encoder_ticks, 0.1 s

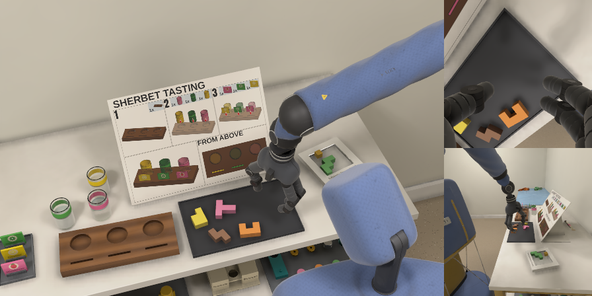R joints 131 7 -107 124 -55 17 -24, 531 167 90, 15 12 -98, -57 -80 -18, 63, tips 0 -44 177, 15 42 178, -15 42 178. Torso joints 455. Base. Camera -583 230 1389, 70 4 -71, 0 -100 -5
3544,2125,828,3457,1423,2241,1771,63,0,-44,177,15,42,178,-15,42,178,455,0,0,2048

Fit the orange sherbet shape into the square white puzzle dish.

3551,2070,831,3416,1433,2318,1574,64,0,-44,177,15,43,178,-15,42,178,455,0,0,2048
